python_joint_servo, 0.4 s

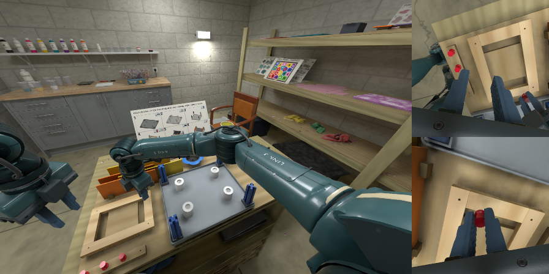R joints 83 1 -93 68 -95 84 127, 487 57 80, 0 0 -100, -86 -52 0, 13. L joints 108 52 -102 116 -79 87 -57, 405 207 201, 0 -1 -100, 87 -49 1, 30. Torso joints 407. Base. Head -23 33. Camera 111 -34 535, 77 -33 -54, -39 -92 0
right.servo_j([1.442, 0.011, -1.628, 1.188, -1.664, 1.468, 2.214])
right.gripper.move(0.013)
left.servo_j([1.882, 0.916, -1.784, 2.021, -1.386, 1.515, -1.001])
left.gripper.move(0.030)
torso.move(0.407)
base.move(0.000, 0.000, 0.000)
head.move(-0.400, 0.573)

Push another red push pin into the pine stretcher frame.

right.servo_j([1.443, -0.069, -1.624, 0.996, -1.659, 1.466, 2.106])
right.gripper.move(0.001)
left.servo_j([1.720, 1.032, -1.892, 2.205, -1.621, 1.372, -0.912])
